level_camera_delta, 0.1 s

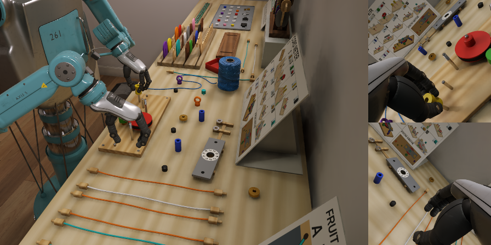R -143 482 590, -1 100 0, 99 1 -12, 41, tips 15 19 124, 21 75 125, 4 75 125. L -177 563 984, 0 100 0, -95 0 32, 13, tips 15 -30 124, 22 -55 125, 4 -62 125. Base. Camera 643, -1 59 81, 100 1 0

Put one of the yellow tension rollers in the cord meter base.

R500500500500500500499t500500500i500500500m500500500 L501502500500500500487t501489497i499506497m500505498 B500500500
